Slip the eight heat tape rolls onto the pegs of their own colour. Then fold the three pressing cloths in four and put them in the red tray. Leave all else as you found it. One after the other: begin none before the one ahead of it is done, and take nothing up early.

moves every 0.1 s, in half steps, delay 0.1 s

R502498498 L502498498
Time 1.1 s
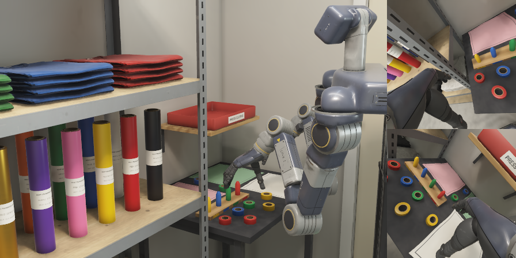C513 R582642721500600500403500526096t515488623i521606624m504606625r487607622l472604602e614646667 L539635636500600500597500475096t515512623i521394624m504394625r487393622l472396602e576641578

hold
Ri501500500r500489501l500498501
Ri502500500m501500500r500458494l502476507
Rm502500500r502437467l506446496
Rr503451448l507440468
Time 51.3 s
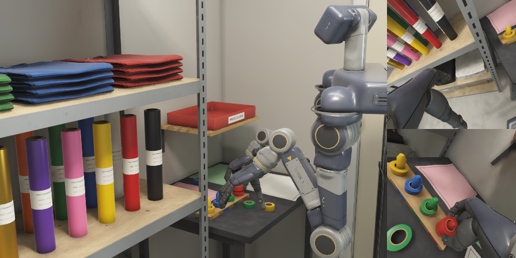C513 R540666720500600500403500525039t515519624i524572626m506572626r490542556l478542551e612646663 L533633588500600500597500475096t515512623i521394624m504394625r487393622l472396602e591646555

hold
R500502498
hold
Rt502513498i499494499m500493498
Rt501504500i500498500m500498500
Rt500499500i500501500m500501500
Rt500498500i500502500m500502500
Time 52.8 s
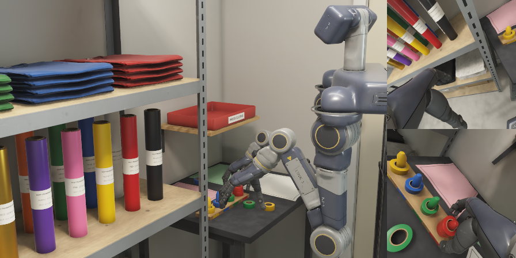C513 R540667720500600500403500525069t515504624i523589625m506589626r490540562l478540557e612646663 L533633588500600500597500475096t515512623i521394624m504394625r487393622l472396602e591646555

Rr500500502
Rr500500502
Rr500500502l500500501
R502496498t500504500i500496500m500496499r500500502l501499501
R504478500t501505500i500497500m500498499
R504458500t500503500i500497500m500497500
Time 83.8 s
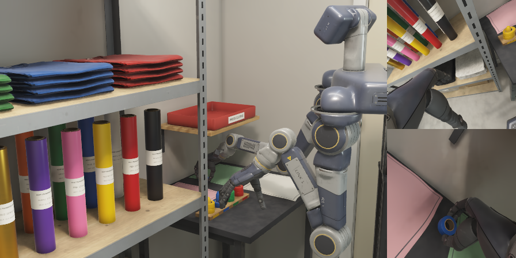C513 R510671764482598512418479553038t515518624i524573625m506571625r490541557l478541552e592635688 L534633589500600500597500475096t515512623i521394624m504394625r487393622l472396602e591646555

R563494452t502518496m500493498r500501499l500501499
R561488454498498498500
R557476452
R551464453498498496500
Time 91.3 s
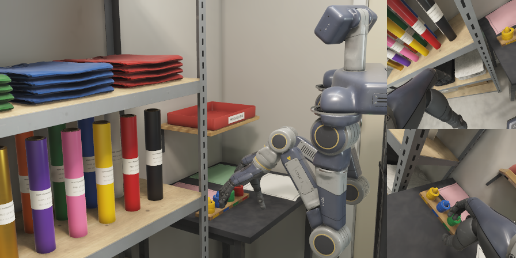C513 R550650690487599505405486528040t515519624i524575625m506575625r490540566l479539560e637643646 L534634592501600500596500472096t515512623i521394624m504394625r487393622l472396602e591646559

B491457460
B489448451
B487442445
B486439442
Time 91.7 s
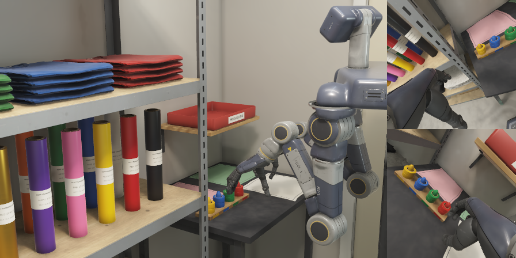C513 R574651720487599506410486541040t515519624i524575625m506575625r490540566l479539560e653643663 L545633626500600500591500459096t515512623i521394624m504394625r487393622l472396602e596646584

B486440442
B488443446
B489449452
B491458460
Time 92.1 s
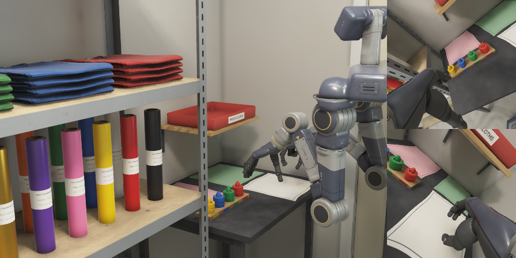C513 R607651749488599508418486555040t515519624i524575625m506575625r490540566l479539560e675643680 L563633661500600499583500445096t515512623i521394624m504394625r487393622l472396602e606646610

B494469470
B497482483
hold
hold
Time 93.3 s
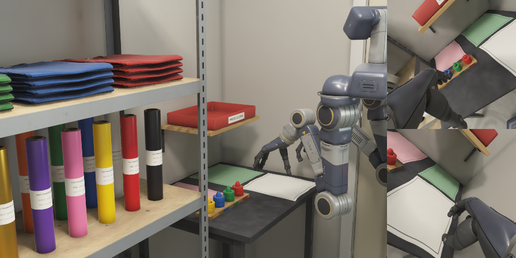C513 R619651757489599508421486560040t515519624i524575625m506575625r490540566l479539560e684643685 L570633672500600500580500440096t515512623i521394624m504394625r487393622l472396602e610646620

Li501500500r500516501l500505502
Li502500500m501500500r500544493l502529507
Li502500500m502500500r502561465l506557491
Lr503546448l507557463
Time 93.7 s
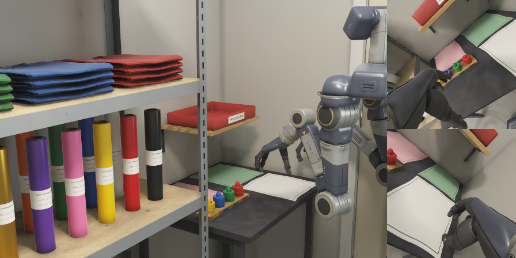C513 R619651757489599508421486560040t515519624i524575625m506575625r490540566l479539560e684643685 L570633672500600500580500440096t515512623i523395624m505394625r488441610l474430608e610646620

Lr502519459l504530455
Ll500506469
Ll500500491
L502500500t500498501i500504501m500502500r500499496l501500496
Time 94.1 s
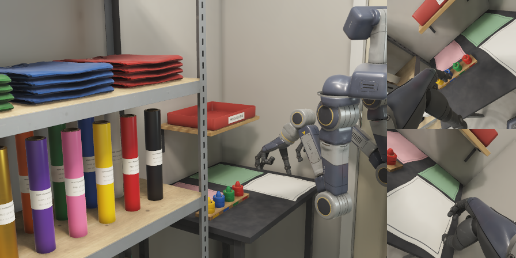C513 R619651757489599508421486560040t515519624i524575625m506575625r490540566l479539560e684643685 L570633672500600500580500440096t515512623i523394624m506394625r490460570l478461562e610646620

R504504502 L509508513500502502500t500489501i500514501m500511500
R508510504498500498500 L520516531502506502500t500489501i500514501m500512500
R514518507496500494500 L527528550504508504500t500487500i501511500m500512500r500500499
R517522511496500494500 L532538568504510504500t500488500i501511500m500512500
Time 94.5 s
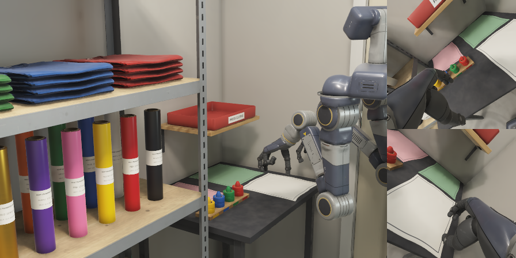C513 R621653758491599507421489560040t515519624i524575625m506575625r490540566l479539560e683643685 L573637678499600501578502437077t515500624i523410626m506406625r490460566l479461560e611646616

R517526513496500494500 L539544574504512504500t500487500i500511500m500512500
R517528513496500494500 L542544572504512506500t500486500i500511500m500512500
R517528509498500494500 L542544572506512506500t500489500i500505500m500511500
R514528505498498494500 L540540572506512504500t500497500i500505500m500505500
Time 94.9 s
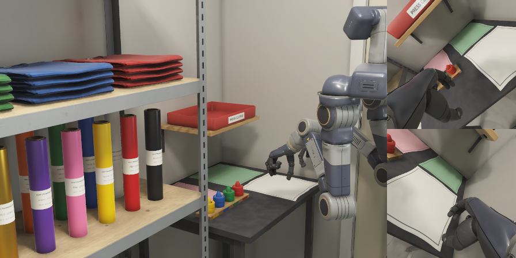C513 R624659761495600504420494560040t515519624i524575625m506575625r490540566l479539560e682643685 L581647695495600504572506431046t515483624i524423626m506422625r490460566l479461560e611646614

R510530503498500494500 L540544570502508500500t500498500m500504500
R508530504498500496500 L540550568498504498500t500496499i500504499m500503499l500500499
R506532502498500498500 L540552568496502496500t499500500i500501500m500501500
R506530500498500498500 L538552568496502494500t500499500
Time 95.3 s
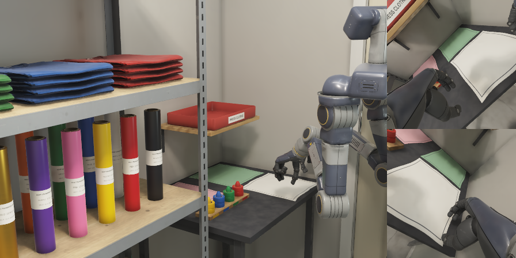C513 R626666762498600502420498560040t515519624i524575625m506575625r490540566l479539560e683643684 L590657710496600502569504428039t515480624i524427625m506426625r490460566l479461559e608646621

R504528500498500498500 L531552554496500494500i500499500
R504524500500500498500 L522554537498500494500
R504520498500500498500 L511548517
R502516494 L500540504
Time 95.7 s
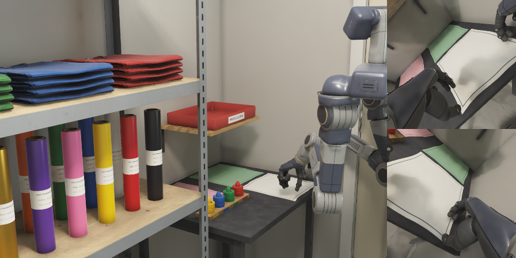C513 R627672762500600500420500560040t515519624i524575625m506575625r490540566l479539560e683643683 L596669719500600500569500427040t515481624i524426625m506425625r490460566l479461559e607646626

L498526498
R500502498
hold
hold
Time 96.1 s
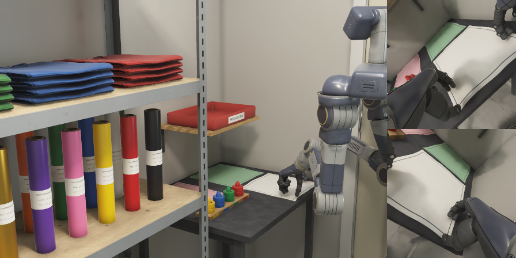C513 R627673762500600500420500560040t515519624i524575625m506575625r490540566l479539560e683642682 L595672719500600500569500427040t515480624i524426625m506425625r490460566l479461559e607646625

R498500500 L498502498
R496502500 L494506500
R496504502 L492510502
R496506502 L492510504
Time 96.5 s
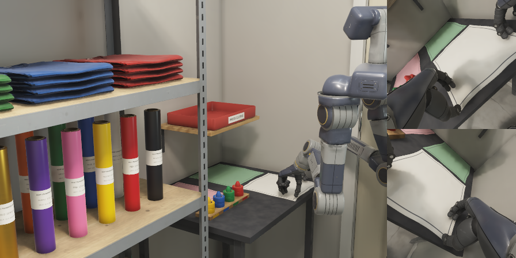C513 R626674762500600500420500560040t515519624i524575625m506575625r490540566l479539560e683643683 L594674719500600500569500427040t515480624i524426625m506425625r490460566l479461559e607646625

R496510502 L496512502
R498512502 L500512500
R498508500 L500510500
R500506498 L500506498
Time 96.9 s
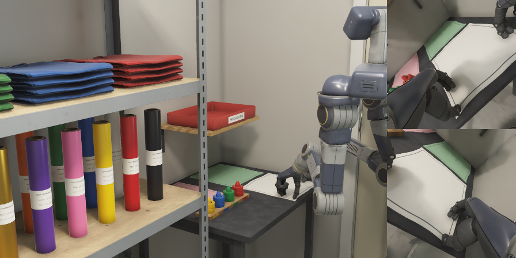C513 R625676763500600500420500560041t515519624i524575625m506574625r490540566l479539560e683643683 L593676720500600500569500427040t515481624i524426625m506426625r490460566l479461559e607646625

L500506498m501500500
Rt500501500
hold
Rm500500501
Rt500505500i500496500m500497500 Lt500496500i500504500m500503500
Rm500495500 Lt500495500m500504500
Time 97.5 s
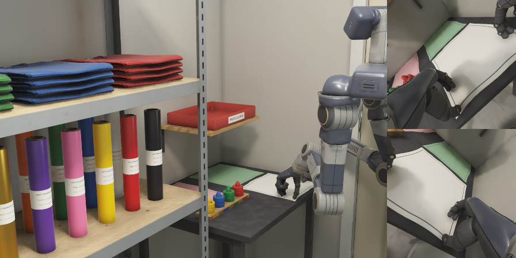C513 R625676763500600501420500560040t515519624i524574625m506574625r490540566l479539560e683643683 L593676720500600501569500427040t515481624i524426625m506426625r490460566l479461559e607646625

Ri500496500 Li500505500
Rt500501500i500496500m500495500 Li500505500m500504500
R500506500i500496500m500495500 Lt500495500i500505500m500504500
Ri500496500m500495500 Li500505500m500504500
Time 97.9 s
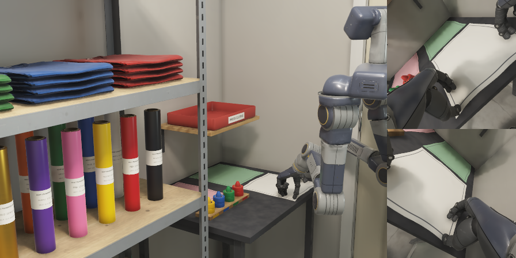C513 R625676763500600501420500560035t515519625i524568625m506569625r490540566l479539560e683643684 L593676720500600500569500427034t515480625i524432625m506431625r490460566l479461559e607646625

Ri500496500m500495500 Lt500499500i500505500m500504500
Ri500496500m500495500 Li500505500m500504500
Ri500496500m500494500 Li500506500m500504500
R504506498498500498500i500495500m500499499 L502506498498500500500i500506500m500505501
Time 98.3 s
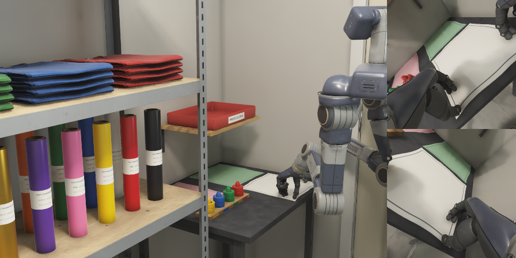C513 R625676763500600501420499560032t515517625i524563625m506566626r490540566l479539560e683643684 L593676720500600501569500427030t515482625i524436626m506436625r490460566l479461559e607646625

Ri500495500m500500499 Li500507499m500505500
Ri500495500 Li499502499m500505500
R504504496498500498500i500494500 L504508494496500498500m500506500
Rt500504499i500498499 Lm500505500
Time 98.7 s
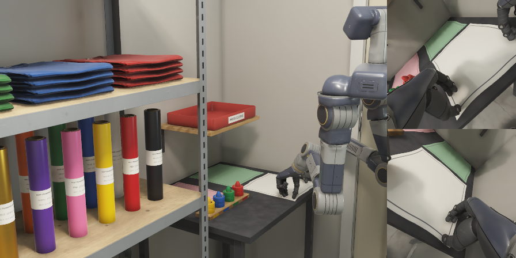C513 R625676763500600500420500560029t515519625i524560626m506567625r490540566l479539560e683643684 L593676720500600500569500428025t515480625i524438626m506441626r490460566l479461559e607646625

R504506494498500498500t501511498i499495498m500496499r500500499l500501499 L502506496
Rt501518496i498491496m500492497r500500497l501500497 Lt501491499i500504499m499504498r500500499
R504504494t502523494i497487495m499489496l501500497 L502506494498502498500t501482496i499508497m499508496r500500497l500499498
R504502496498500498500i498489496r500500497l501500497 Lt502476493i498511496m499511494l501500497
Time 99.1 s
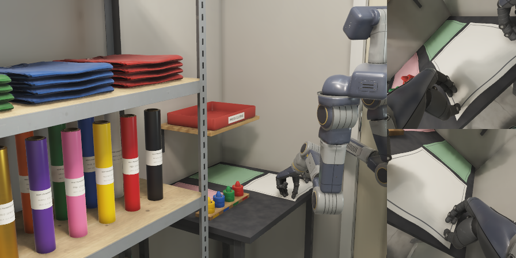C513 R625676763501600499420501560003t516537621i523552623m506559622r490540564l479539557e683643684 L593676720501600499568499427013t515472623i523442625m506445624r490460565l479461558e607646626

Rt501510497i499493498m500495499r500500497l501500497 L502504496t502480494i498510497m500509496r500500497l501499497
Rt499492505i502503503m501502504r500500503l500500503 Li499507498m500505498r500500497l501499498
Rt499493504i501502502 Li499506499m500504499r500500497l500500498
Rt499497503i501500502m500500503 Lt498509505i502496503m500497504r500500504l500501504
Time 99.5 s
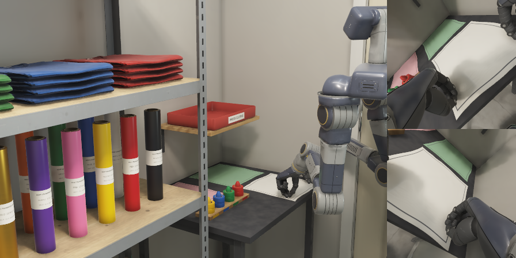C513 R626676763502600499420502560002t515536623i523551624m506556624r490540565l479539558e683643684 L593676720501600499568498427000t517458620i522449623m506452621r490460561l479460555e607646625

Rt500502501i501499501m500497501 Lt498505504i502498502m500499504
Rt500503501i500497501m500496501 Lt499502503i501500502m500500503
R500500498t500505500i500497499m500495500 L502500498t499497501i501501501m500502501
R502496496500500500500t500505500m500495500 L504496498t500496500i500503500
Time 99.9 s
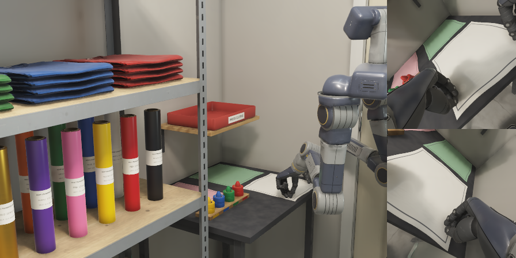C513 R625676763501600499420502560000t515538625i524548625m506553626r490540566l479539559e683643685 L593676720501600499568498427000t515462624i523449625m506452625r490460566l479461559e607646625

R502492496502500502500t500506500m500494500 L504490498502500502500t500495500i500504499
R502486496t500507499 L504486498t500495500
R500488498502500502500t501509499 L504486498t500494500
R500492498t501509497i499498500m499496498 Lt500493499
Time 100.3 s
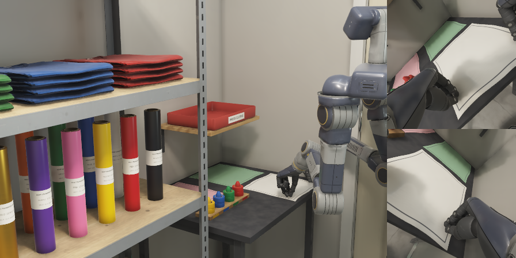C513 R625674762501600500420500560000t514539626i523546624m507549627r490540566l479539559e683643684 L593674720500600500568499427000t515460626i524451625m506452626r490460566l479461560e607646626

Rt501504499i500502501m500500499r500500498l500500498 Lt500493497i499501499m500503498
Ri500503501m500501499r500500499l500500499 Lt500498498i499499500m500498499
Rt501505498i500501500 Lt500495498i499501500m500500499
Rl500500501 Lt501483494i498507498m499506496r500500498l500500498
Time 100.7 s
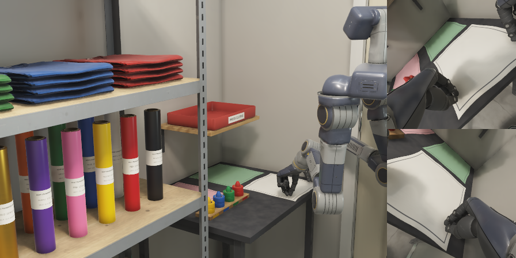C513 R625673762500600500420500560000t515541625i524550626m506551626r490540565l479539558e683643684 L593673720500600499568499427000t515459625i524449626m506450626r490460566l479461560e607646626

Rt500499500i501505501m500504500r500500501 L498498498t501491497i499501499m500500498
R500500500t500483501i503520503m500515501 L498500500t500513501i502482502m501482501r500500499l500500499
Rt501473500i501536501m501534501 L498500502t500531501i502470501m501470501r500500501l500500501
R500502498t500469499i500534500m500527500 L498500502t499537501i500471500m500470501r500500502l500500502
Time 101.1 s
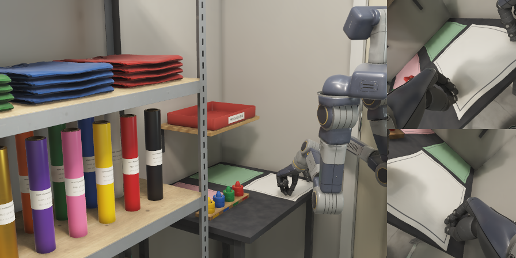C513 R625673763500600500420500560026t515526626i526567629m507568627r490540565l479539559e683643684 L593673720500600499568499427021t516469625i525433627m507433626r490460565l478461558e607646626

Ri498520497m499520498 L496500502t499526499i498480498m499478499
Ri499509498 Li498489498m499489499
Rm500505499 L498500498t500504499
hold
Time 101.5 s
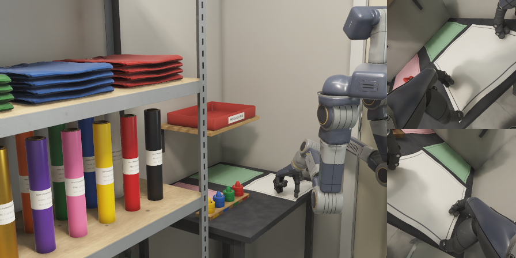C513 R625674762500600500420500560067t515506625i524588626m506588625r490540565l479539559e683643684 L592674721500600499568499427067t515494624i523412625m506412625r490460566l478461560e607646626

hold
hold
R500502498 L502502498
R500504498 L502506498
R500508498 L502510498
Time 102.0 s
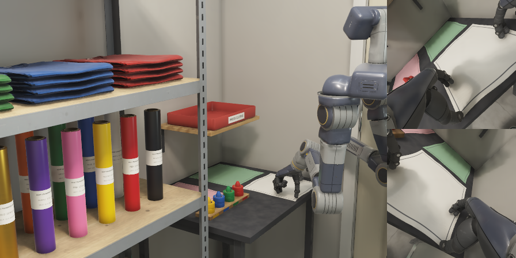C513 R625674762500600500420500560068t515505625i524588626m506589625r490540565l479539559e683643684 L592674721500600499568499427068t515494624i523412625m506412625r490460566l478461560e607646626

R500510498 L500510498
R500510498 L500508500
R502506500 L500506500
hold
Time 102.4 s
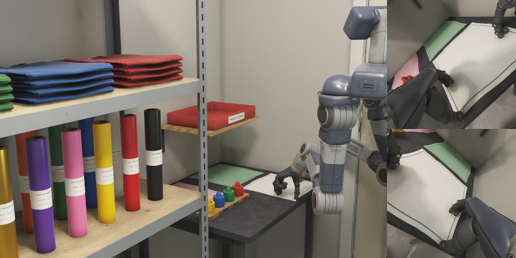C513 R625676762500600501420500560068t515505625i524588626m506588625r490540565l479539559e683643683 L592676721500600500568500427067t515495624i523412625m506412625r490460566l478461560e607646626

R502504500498500498500
hold
Rt501500500
Rt500504500i500497500m500496501 Lt500495500i500505500m500504501
Rm500495501 Lt501486500i500507500m500506500r500500499l501500499
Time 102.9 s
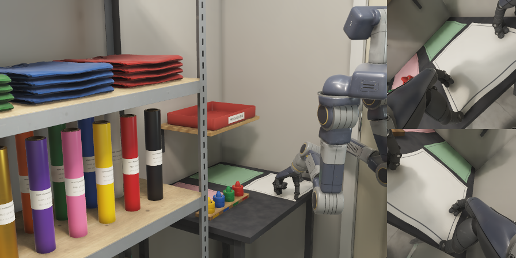C513 R625676763500600500420500560068t515505625i524588626m507588625r490540565l479539559e683643684 L592676721500600500568500427067t515495624i523412625m506413625r490460566l478461560e607646626

Rt500504500i500497500 Lt502472497i499513500m500513499r500500497l501500497
Rt500505500m499497500 Lt502466493i499517499m500518497
Rt501519498i499492499m499490498r500501498l500500499 Lt501478495r500500497l501500497
Rt502531494i499485498m499483497r500500497l501500497 Lt500494499i500510499m500509499r500500497l501499497
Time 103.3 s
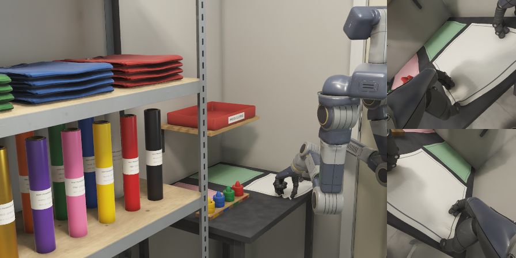C513 R625676763500600500420500560059t515511625i524585626m507587625r490540565l479539559e683643684 L592676721500600500568500427022t517464620i523426625m506427623r490460563l479461557e607646626

Rt502528494i499485498m499482497 Lt499505503m500504501r500500497
Rt501513497i499487499m500489499r500500497l501501497 Lt499507503i500504500r500500497l500500498
Rt499499502m500495501r500500497 Lt499506502m500502501r500500497l500500498
Rt499493503i500494500l500500498 Lr500499498
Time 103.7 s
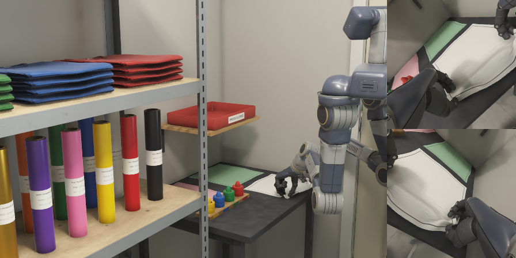C513 R625676763500600500420500560016t517539620i523572624m506568623r491540562l479540555e683643684 L592676721500600500568500427019t516466622i523432625m506432624r490460560l479460554e607646626

Rr499500497l500500498 Lt500504501l500499500
Rt499495502i500496500m500500501 Li501500500m500501500r499499501
R504504496t499495501i500498500m500502501r500500499 Lt500505501i501498500m500499500l500500501
Rt500490501i500502500m501506501r500500503l500500502 Lt500509501i501494500m500495501r500500502l501501502
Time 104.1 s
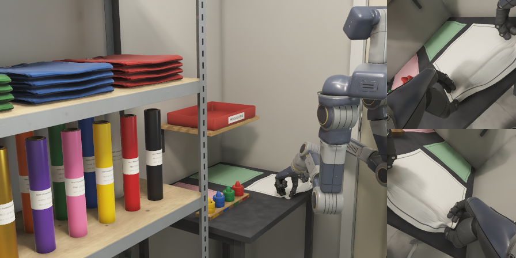C513 R625676763500600500420500560022t515531623i524571625m506567624r490540559l479540553e683643684 L592676721500600500568500427023t516470623i523432625m506432624r490459559l479459553e607646626

Rt500486501i500507500m501510501r500500504l500499505 Lt500513501i500490501m500491501r500500502l501503503
Rt500487501i500507500m500510501 Lt500511501i500490501m500491501r500501506l500501505
Rt500488501i500507501m500509501r500500502l500500504 Li500490501m500491501
Rt500490501i500506501m500508501r500500502 Li500491500m500493501l500499503
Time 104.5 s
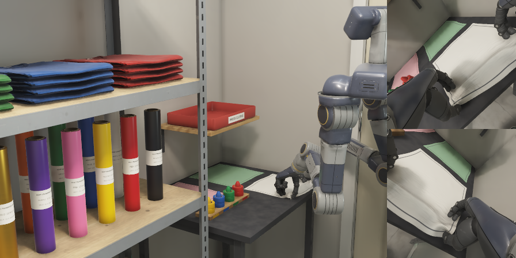C513 R625676762500600500420500560040t515520624i523576625m506574625r490540563l478539558e683643684 L593676721500600500568500427042t515483624i523426625m506425625r490460564l479462558e607646626

Rt500491501m500507501r500500502 L498504500i501492500m500494501
Ri501505500m500506501r500500502
Rr500500502 Lm500494501
Li500498501
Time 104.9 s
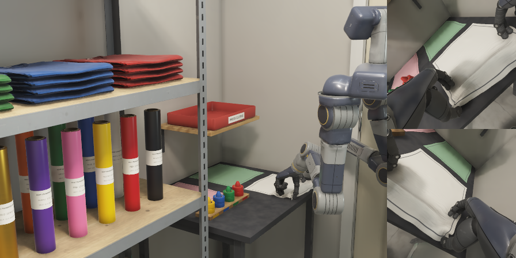C513 R625676762500600500420500560052t515511625i523578625m506579625r490540565l478539560e683643683 L593676721500600500568500427048t515484625i524419625m506423625r490460566l479461560e607646626

Rt500503499i500499500m500501500 Lt499501500
Rt500513498i499493499m500496499r500501498l501500498 Li500499501
Rt501523496i499488498m500491498r500500497 Li500499500m501496501
Rt502525495i499485498m500488498r500500497l501500497 Li500499500m501497501
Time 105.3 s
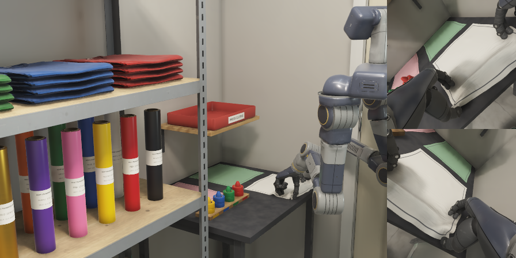C513 R625676762500600500420500560043t515519624i524578625m506577624r490540565l479539558e683643684 L592676721500600500568500427050t515485625i524420626m506420625r490460566l479461560e607646626

Rt501512498i499489499m500492499r500500497
Rt500501501i500493500r500500497l501500498 Li500499500m500498502
Rt499495502m500499501r500500497l500500498
Rt499494502r500500497l500500498
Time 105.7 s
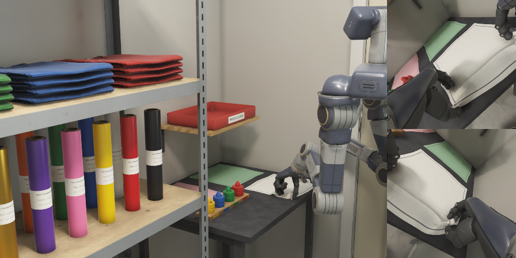C513 R625676763500600500420500560018t516534622i523568625m506567623r490540561l479539556e683643684 L592676721500600500568500427049t515485625i524421626m507420625r490460566l479461560e607646626

Ri500497500m500499501l500500498 Li500501500m500498501
Rt500496501m500500501r500501499l500501499
Rt500497501l500501500
Rt500504499i500494499m500497499r499501502l500500501 Lt500495500i500505500m500505500
Rt501516495i499488497m500491497r499501501 Li500505500
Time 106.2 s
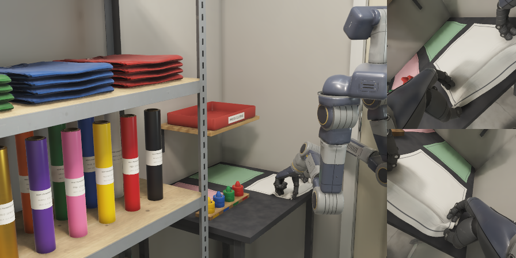C513 R625676763500600500420500560023t516529623i524568625m506566624r490541559l479540554e683643684 L592676721500600500568500427049t515485625i524421626m506421626r490460566l479461560e607646626

Rt503527489i498483495m499486495r500501500l500500499 Lt500495500i500506500m500506500
Rt503525490i498484495m499488496r500501498 Lt500495500i500506500m500506500
Ri498488496m500491497r500501497l501501498 Li500506500m500501500
Rt502517493i498487496m500490497 Lt500496500i500506500
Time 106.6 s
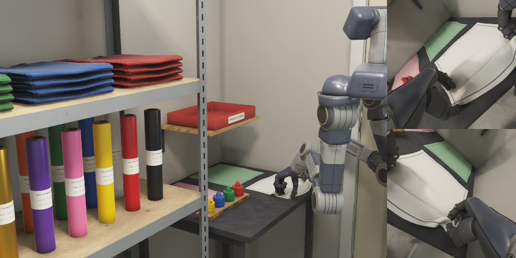C513 R625676763500600500420500560000t516544619i523559623m506558622r490542559l478540553e683643684 L592676721500600500568501427037t515478625i524429626m507423626r490460566l479461560e607646626

Rt502518491i498485495m499489495r500501498l500501498 Lt500495500i500506500
Rt502519491i498484495m499488495 Lt500495500i500506500m500501500
Rt502520490i498483494m499487494 Lt500495500i500507500
Lt500495500i500508500
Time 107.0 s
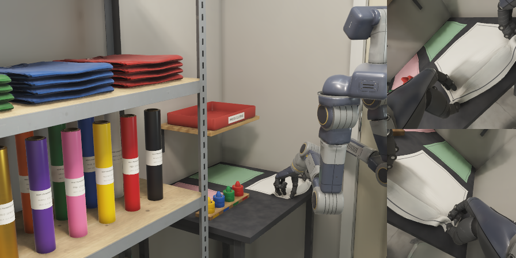C513 R625676763500600500420500560000t516544620i523559625m506557624r490543556l478541551e683643684 L592676721500600500568500427029t515473625i524434626m507422626r490460566l479461560e607646626

Rt503522489i498483493m500486493 Lt500495500i499503499
Lt500495500
Lt500495500
Ri496483493 Lt500495500i500503499
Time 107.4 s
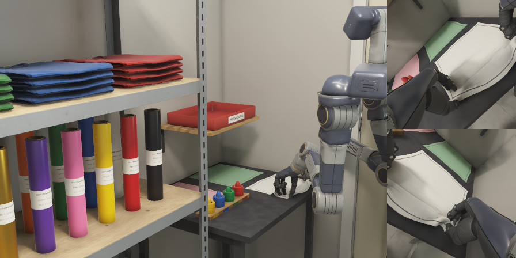C513 R625676763500600500420500560000t518543620i525558625m508557624r490543556l478542551e683643684 L592676721500600500569500427023t515467625i524435626m507423626r490460566l479461560e607646626

Rt501523489 Lt500495500
Lt500495500
Lt500495500
Rt501524488i495482493m496485492 Lt500494500
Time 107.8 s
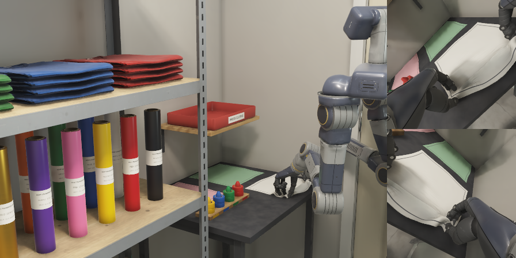C513 R625676763500600500420500560000t518543621i525558625m509557624r490543556l478542551e683643684 L592676721500600500568500427018t515462625i524435626m507423625r490460566l479461560e607646626

Lt500493500
Lt500493499
hold
Rm503486493 Lt501483494i498511498m499510498r500499499l500500499
